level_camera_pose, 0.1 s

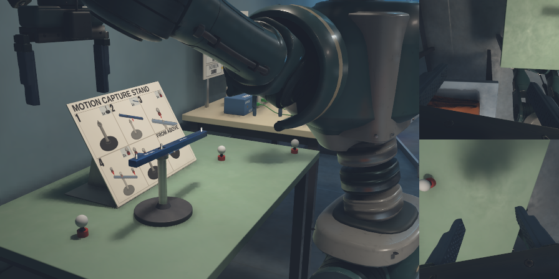R 186 322 1349, 0 100 -1, 100 0 -8, 70. L -209 119 637, 0 100 0, 62 0 79, 110. Base. Camera 507, 0 29 96, 100 0 0
R547580587500600499600500492070 L448530409500600500562500579110 B500500500

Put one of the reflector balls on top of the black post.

R555587598500600500600500497070
